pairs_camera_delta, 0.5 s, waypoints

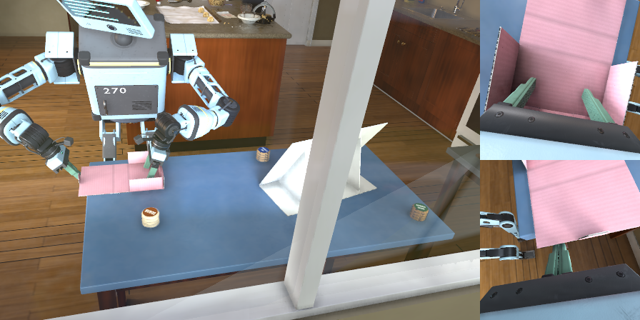R -601 55 1503, 49 65 58, 25 53 -81, 0. L -343 47 1507, -43 81 40, -25 -53 81, 90. Base. Camera 882, 8 -84 -53

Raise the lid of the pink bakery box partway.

R: position x=+12 y=-16 z=-9 rotation rx=-0.2 ry=-0.1 rz=+0.1 grip=+5 | L: position x=-1 y=+4 z=+2 rotation rx=+0.0 ry=-0.1 rz=+0.0 | base forward=+0 left=+0 turn_left=+0.0
